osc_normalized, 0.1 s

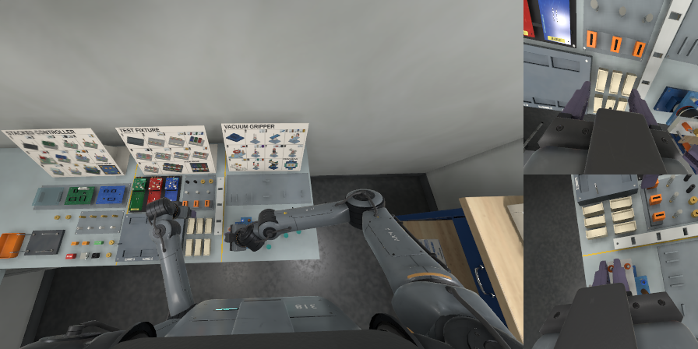R 196 143 184, 0 55 -84, 100 0 0, 12. L 299 349 155, 0 0 -100, 0 -100 0, 71. Base. Camera 212 -2 980, 31 -1 -95, -3 -100 0

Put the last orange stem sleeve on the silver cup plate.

[0.001, -0.004, -0.011, 0.000, 0.000, 0.000, 0.99, 0.000, 0.000, 0.000, 0.000, 0.000, 0.000, -0.50, 0.000, 0.000, 0.000]
